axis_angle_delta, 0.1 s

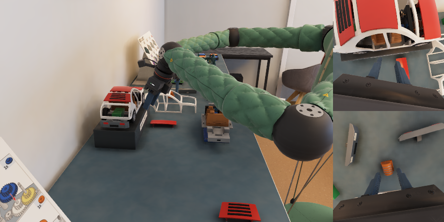R 826 2 884, 0 0 -100, -95 -32 0, 44. L 786 403 967, 42 -6 -91, -14 -99 0, 36. Camera 418 1312 1336, 29 -88 -38, -95 -32 1

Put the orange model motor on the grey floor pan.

right position: 0.0 0.1 -1.0; rotation: 0.53 -0.82 0.22 0.2
